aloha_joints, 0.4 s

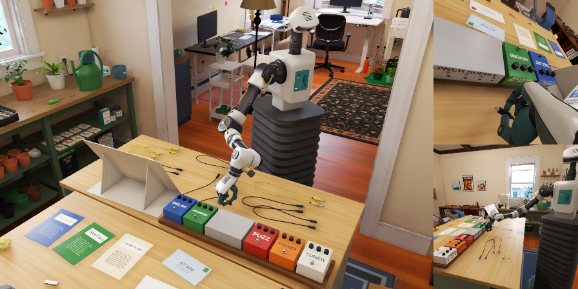R joints 7 44 84 15 -86 85, 393 -585 43, 5 15 -99, 4 -99 -14, 0, tips 18 35 106, 19 56 108, 6 45 63, -10 43 56, -22 42 51. Torso joints 430. Base. Camera 1550 -1187 1051, -79 37 -48, 43 90 0
[0.115, 0.763, 1.465, 0.262, -1.499, 1.485, 0.00, 0.018, 0.035, 0.106, 0.019, 0.056, 0.108, 0.006, 0.045, 0.063, -0.010, 0.043, 0.056, -0.022, 0.042, 0.051, 0.430, 0.000, 0.000, 0.000]

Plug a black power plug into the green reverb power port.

[0.153, 0.788, 1.416, 0.348, -1.602, 1.671, 0.00, 0.019, 0.044, 0.102, 0.021, 0.047, 0.103, 0.006, 0.045, 0.063, -0.010, 0.043, 0.056, -0.021, 0.042, 0.051, 0.430, 0.000, 0.000, 0.000]
